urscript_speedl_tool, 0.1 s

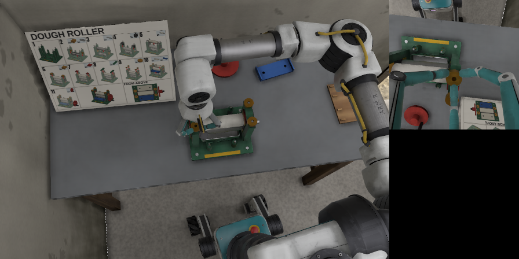R 1 986 336, 0 100 0, -96 0 29, 21, tips 0 -16 197, 14 9 197, -16 9 198. Base. Camera 1179, 0 95 31, 100 0 0

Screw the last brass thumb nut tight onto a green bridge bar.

speedl(in_tool([0.004, 0.001, 0.006, 0.00, 0.01, -0.70]), a=5)
rq_move(205)
set_thumb([0.000, 0.000, 0.000])
set_index([0.000, 0.000, 0.000])
set_middle([0.000, 0.000, 0.000])
set_base([0.000, 0.000, 0.00])
